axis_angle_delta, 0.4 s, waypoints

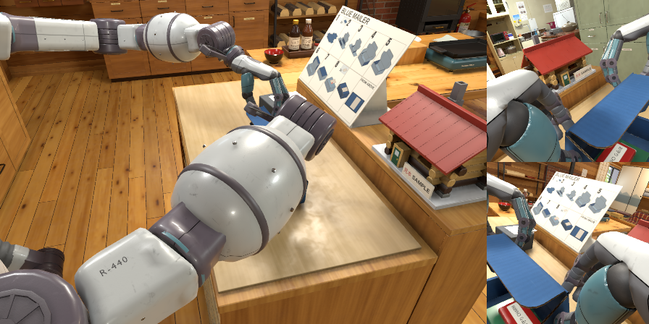R 833 -137 949, -1 43 -90, 80 55 25, 26, tips 21 35 153, 30 82 154, 6 81 154. L 822 56 952, 4 -43 -90, -85 45 -26, 27, tips 21 -34 154, 30 -82 155, 5 -81 155. Base. Camera 538 -760 1388, 21 79 -57, 96 -26 -1

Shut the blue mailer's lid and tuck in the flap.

right position: -0.5 0.1 -0.1; rotation: 0.29 -0.96 0.00 2.6; gripper: 2.6; thumb: 0.2 0.0 -0.1
left position: -0.5 -0.1 -0.3; rotation: -0.10 -0.99 0.00 2.2; gripper: 2.7; thumb: 0.2 0.0 -0.1; index: 0.0 0.0 0.0
base: 0.0 0.0 0.0
